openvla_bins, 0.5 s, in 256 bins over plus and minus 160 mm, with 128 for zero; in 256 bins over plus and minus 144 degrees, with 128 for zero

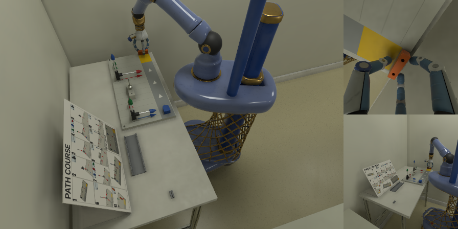R -196 -432 1451, 2 70 72, -29 -68 67, 45, tips 0 -31 147, 26 15 147, -26 15 146. Base. Camera 868, -1 -64 -77

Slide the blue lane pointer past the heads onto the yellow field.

128 133 60 129 129 130 82 128 128 128 128 128 128 128 128 128 128 128 128
